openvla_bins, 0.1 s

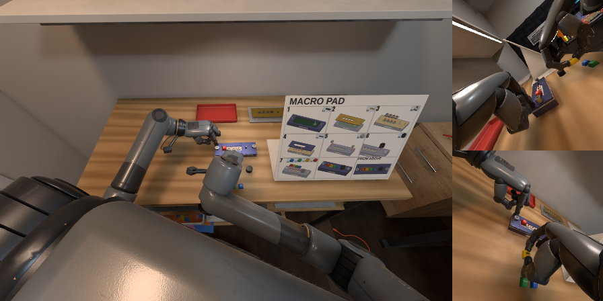R 7 74 620, 0 55 83, 29 -80 53, 1, tips 17 33 107, 25 56 108, 6 45 64, -14 43 56. L -41 -34 698, 53 42 74, -84 38 39, 0, tips 23 -44 81, 23 -47 124, 6 -44 75, -13 -41 67. Head 22 56. Camera 596, 0 -56 -83

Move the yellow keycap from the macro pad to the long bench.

127 134 124 128 128 128 1 128 129 128 128 126 128 128 128 128 128 128 128 128 128 128 128 128 128 0 128 128 128 128 128 128 128 128 128 128 128 128 128 128
